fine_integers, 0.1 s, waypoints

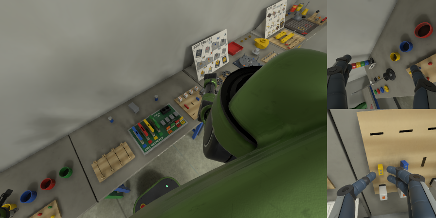R 461 -728 51, 17 7 -98, -2 100 6, 23, tips 0 -21 146, 12 20 146, -12 20 147. L 473 509 249, 63 47 -62, -50 -37 -78, 126, tips 0 75 145, 12 -74 147, -12 -74 147. Base. Head -37 57. Camera 89 -44 927, 43 -33 -84, -60 -80 0
46062,-72797,5066,-201,29645,963,2347,0,-2078,14558,1151,1977,14647,-1151,1981,14689,47307,50926,24879,-20458,10290,-4942,12610,0,7519,14543,1152,-7405,14655,-1151,-7406,14655,0,0,0,-6479,9994

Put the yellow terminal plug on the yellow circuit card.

46098,-73026,3158,-183,29633,853,2268,0,-2009,14462,1151,1985,14642,-1152,2038,14689,47308,50996,24836,-20520,10334,-5023,12610,0,7519,14542,1152,-7410,14652,-1151,-7410,14652,-7,59,5,-6454,10001
